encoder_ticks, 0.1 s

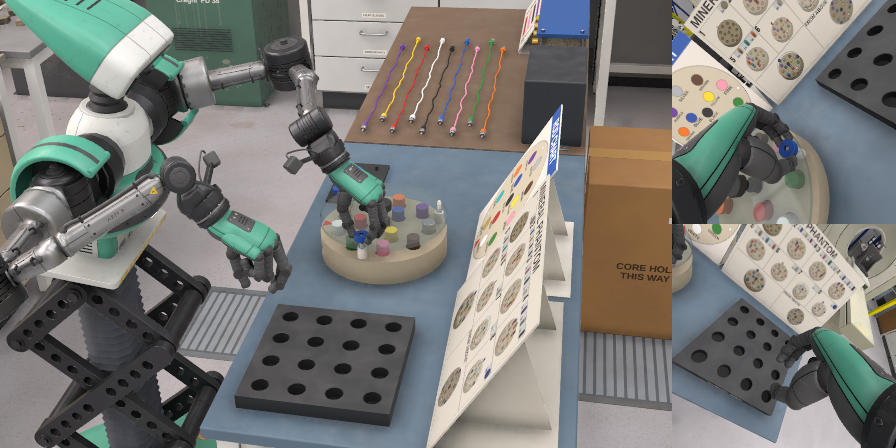R joints 103 92 -70 126 84 -80 33, 433 -342 181, 0 0 -100, 100 1 0, 31, tips 15 24 124, 23 70 125, 6 70 125, -10 40 66, -22 39 59. L joints 108 22 -92 96 67 -72 63, 541 -49 97, -1 0 -100, -96 29 1, 20, tips 16 -29 124, 24 -65 125, 5 -63 125, -10 -41 57, -22 -41 52. Torso joints 231. Base. Camera 849 -1539 1039, -20 83 -52, 98 20 -5
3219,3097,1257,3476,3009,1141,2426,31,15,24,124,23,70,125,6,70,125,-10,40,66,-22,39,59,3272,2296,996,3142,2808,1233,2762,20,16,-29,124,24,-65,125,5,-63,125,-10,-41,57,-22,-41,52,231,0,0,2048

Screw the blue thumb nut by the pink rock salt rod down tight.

3220,3098,1257,3477,3009,1141,2426,30,15,24,124,23,69,125,6,70,125,-10,40,66,-22,39,59,3220,2350,1047,3114,2948,1361,2355,5,15,-45,119,22,-55,122,6,-55,122,-10,-41,57,-22,-42,51,231,0,0,2048
